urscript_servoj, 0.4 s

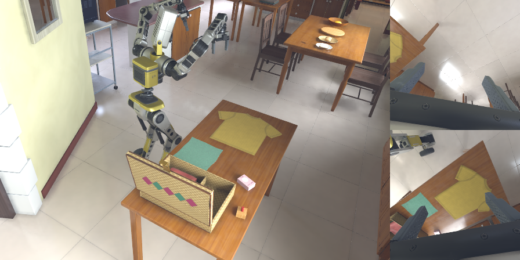R joints 6 141 23 88 -41 113 -70, 297 -354 510, -1 -10 -99, 100 -9 0, 110. L joints 147 27 -101 79 -49 98 -159, 404 96 522, 25 -17 -95, 57 82 0, 110. Torso joints 388. Base. Camera -1245 -1582 1287, 60 53 -60, 71 -70 8
servoj([0.1014, 2.4657, 0.3985, 1.5421, -0.7128, 1.9717, -1.2143]) # right
rq_move(0) # right
servoj([2.5666, 0.4768, -1.7649, 1.3786, -0.8491, 1.7036, -2.7826]) # left
rq_move(0) # left
set_torso([0.388])
set_base([0.000, 0.000, 0.0000])

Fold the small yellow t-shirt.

servoj([0.1024, 2.4656, 0.3982, 1.5427, -0.7132, 1.9728, -1.2146]) # right
servoj([2.5670, 0.4758, -1.7644, 1.3790, -0.8492, 1.7028, -2.7811]) # left
set_base([0.020, -0.003, -0.2225])
